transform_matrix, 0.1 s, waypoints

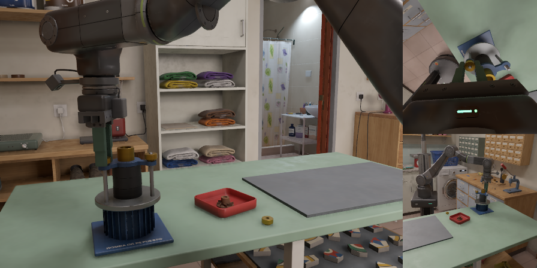R 463 544 175, 0 0 -100, 100 -1 0, 24. Camera -165 350 318, 99 1 -16, 1 -100 -1
matrix: 0.012 1.000 -0.004 0.463 1.000 -0.012 0.000 0.544 0.000 -0.004 -1.000 0.175; gripper: 0.024

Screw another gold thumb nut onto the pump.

matrix: 0.045 0.999 -0.005 0.464 0.999 -0.045 -0.001 0.543 -0.001 -0.005 -1.000 0.176; gripper: 0.038
